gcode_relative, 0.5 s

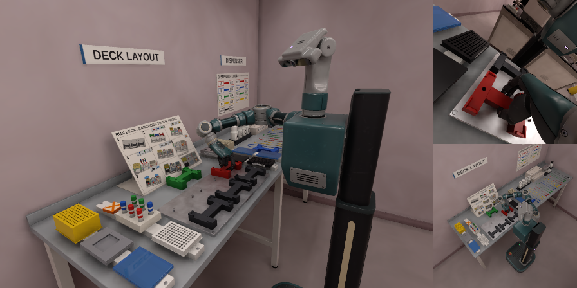R 452 -117 37, -2 -5 -100, -100 0 2, 26, tips 14 25 124, 23 67 125, 6 67 125, -10 43 56, -22 42 51. Base. Camera -82 761 489, 53 -79 -30, -84 -55 -4

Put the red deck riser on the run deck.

G91 G1 X0.3 Y-0.2 Z-4.8 A0.0 B0.0 C0.0 S25.5
M100 (thumb) -2.2 -25.7 7.9
M100 (index) 1.4 13.3 4.0
M100 (middle) -0.3 11.2 4.8
